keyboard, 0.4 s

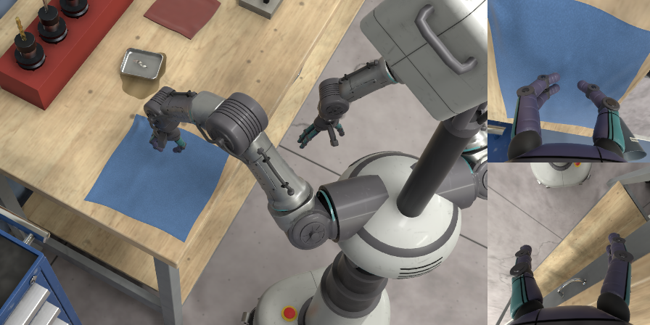R 255 1429 822, 0 100 0, -96 0 -29, 83, tips 0 -50 96, 8 49 97, -8 49 97. L -89 1376 757, 1 100 3, 96 0 -27, 19, tips 0 16 96, 8 -15 97, -8 -15 97. Camera 2334, 5 88 47, 100 -5 0

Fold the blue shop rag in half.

L> a56 f15 w70 i2 q6 z7 thumb 0 2 0
